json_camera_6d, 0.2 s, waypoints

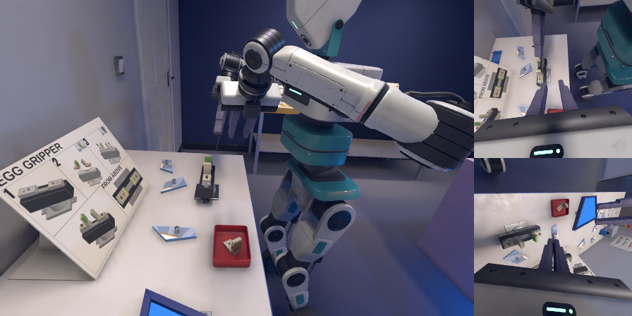R -63 -93 776, -17 96 -23, -12 -25 -96, 4. L 4 -71 640, -17 46 87, 98 -2 20, 30. Base. Camera 517, 8 -90 -43
{"right": {"position": [-0.063, -0.093, 0.776], "rotation": [0.979, 0.133, -0.157, -0.120, -0.250, -0.961], "gripper": 0.004}, "left": {"position": [0.004, -0.071, 0.640], "rotation": [-0.109, -0.885, 0.452, 0.979, -0.017, 0.202], "gripper": 0.030}, "base": [0.000, 0.000, 0.000]}

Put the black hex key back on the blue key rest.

{"right": {"position": [-0.055, -0.091, 0.769], "rotation": [0.997, 0.047, 0.061, 0.072, -0.274, -0.959], "gripper": 0.000}, "left": {"position": [-0.020, -0.079, 0.670], "rotation": [-0.085, -0.944, 0.320, 0.978, -0.016, 0.210], "gripper": 0.030}, "base": [0.000, 0.000, 0.000]}
